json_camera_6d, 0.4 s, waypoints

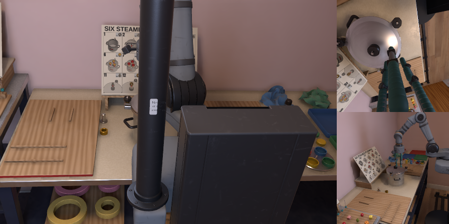R -66 -64 1267, -6 84 54, 47 50 -73, 43. Base. Camera 864, 7 -84 -54
{"arm": {"position": [-0.066, -0.064, 1.267], "rotation": [0.879, -0.214, 0.425, 0.473, 0.498, -0.727], "gripper": 0.043}, "base": [0.000, 0.000, 0.000]}

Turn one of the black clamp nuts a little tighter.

{"arm": {"position": [-0.113, -0.081, 1.288], "rotation": [0.591, -0.407, 0.697, 0.804, 0.368, -0.467], "gripper": 0.043}, "base": [0.000, 0.000, 0.000]}
